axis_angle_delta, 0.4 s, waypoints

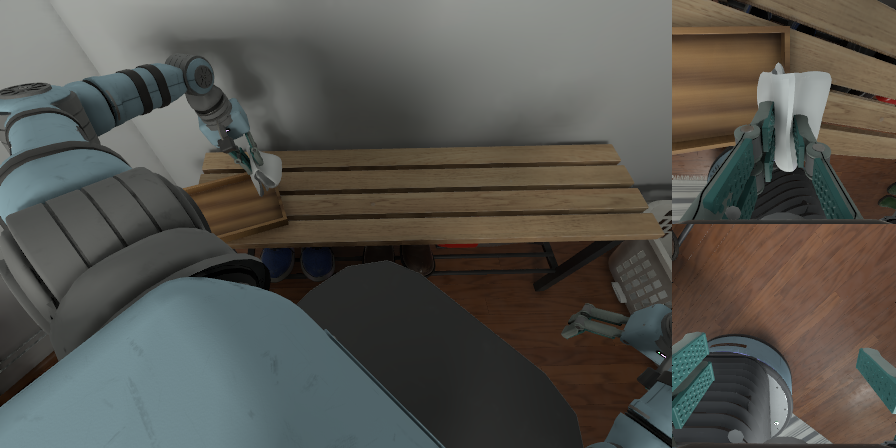R 454 -212 599, 0 0 -100, 0 -100 0, 120. L 313 539 605, 18 -15 -97, 85 -47 23, 15. Camera 82 48 1188, 36 35 -86, 69 -72 -1

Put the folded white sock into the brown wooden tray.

right position: 0.0 0.0 0.0; rotation: -0.06 -1.00 0.04 0.1
left position: -3.0 1.6 -1.8; rotation: -0.34 0.76 0.55 2.3; gripper: 1.0
